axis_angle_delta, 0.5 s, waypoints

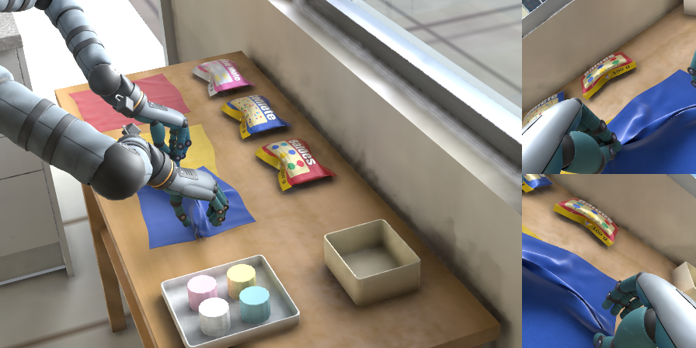R 419 -78 32, 3 11 -99, 100 -2 3, 33, tips 15 23 124, 22 71 125, 4 70 125, -12 71 121, -28 73 110. L 426 94 63, 3 -12 -99, -100 3 -3, 0, tips 12 -45 123, 22 -46 124, 3 -49 125, -12 -47 122, -28 -49 110. Camera 111 -1394 940, 27 81 -52, 93 -35 -6

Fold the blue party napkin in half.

right position: 0.0 0.0 -1.8; rotation: 0.39 -0.90 -0.21 0.1; gripper: 3.3; thumb: 0.1 0.0 0.0; index: 0.0 0.0 0.0; middle: 0.0 0.0 0.0; ring: 0.0 0.0 0.0; little: 0.0 0.0 0.0
left position: 0.0 0.0 0.0; gripper: 0.0; thumb: 0.6 -2.5 -1.3; index: -0.3 1.5 -0.7; middle: 0.2 0.8 -0.4; ring: 0.0 0.0 0.0; little: 0.0 -0.1 0.0
